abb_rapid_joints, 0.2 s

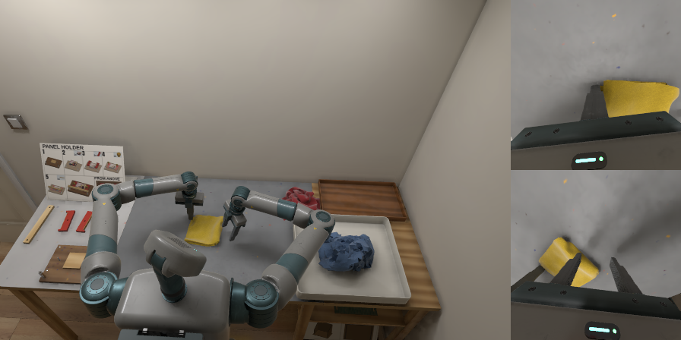R joints 77 36 -81 114 -96 81 -45, 539 -80 55, -1 25 -97, -85 -52 -12, 70. L joints 86 24 -97 89 -96 85 68, 645 120 14, 0 8 -100, 4 -100 -8, 0. Torso joints 649. Base. Camera -354 -232 1349, 71 2 -70, 5 -100 2
T_ROB_R: MoveAbsJ [76.5,35.6,-81.1,113.6,-96.2,81.4,-45.5], vmax, fine, tool0;
T_ROB_R: g_MoveTo 70.1;
T_ROB_L: MoveAbsJ [85.9,24.4,-97.5,89.1,-95.9,85.0,67.8], vmax, fine, tool0;
T_ROB_L: g_MoveTo 0.0;
Set_torso [648.6];
Set_base [0.0,0.0,0.0];

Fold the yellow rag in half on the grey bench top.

T_ROB_R: MoveAbsJ [76.1,34.4,-81.5,111.8,-97.4,81.5,-35.4], vmax, fine, tool0;
T_ROB_L: MoveAbsJ [85.7,24.4,-97.6,89.1,-96.1,84.9,67.9], vmax, fine, tool0;
Set_base [-0.1,0.1,0.0];
